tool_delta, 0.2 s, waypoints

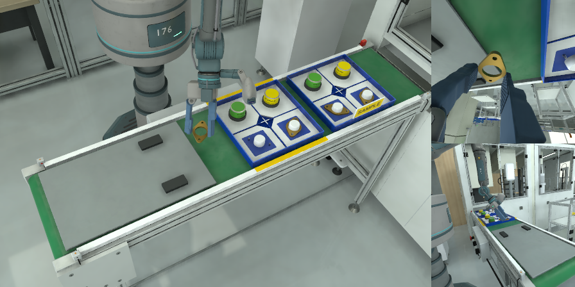R 19 952 804, 2 83 -55, 99 -10 -12, 48. Camera 1030, 3 78 62, 100 -4 0

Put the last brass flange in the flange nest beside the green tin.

R515547495481504473487
